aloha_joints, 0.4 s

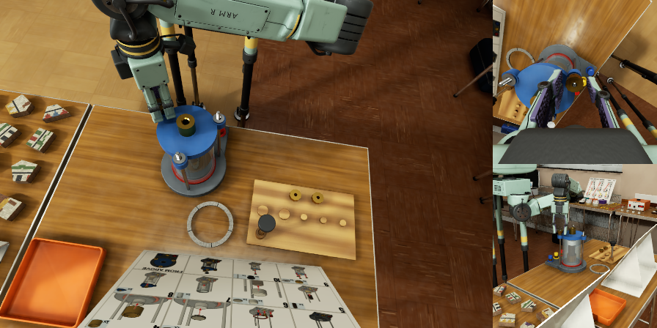R joints -61 102 60 129 62 105 167, 544 -34 985, 0 0 -100, -88 -47 0, 42. Torso joints 615. Base. Camera 883 134 1457, -43 4 -90, -8 99 8
[-1.061, 1.774, 1.053, 2.247, 1.075, 1.824, 2.918, 0.35, 0.615, 0.000, 0.000, 0.000]

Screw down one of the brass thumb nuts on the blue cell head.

[-1.102, 1.850, 1.082, 2.246, 1.042, 1.752, 2.564, 0.35, 0.614, 0.000, 0.000, 0.000]
